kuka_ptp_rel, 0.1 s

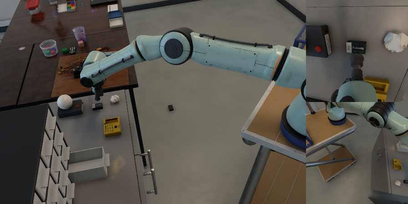R joints 82 80 21 41 -28 48 -123, 398 -859 55, 4 -22 -97, -85 51 -15, 40. Camera 981 -50 858, -57 -49 -66, -58 81 -9

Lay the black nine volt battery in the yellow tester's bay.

; hold
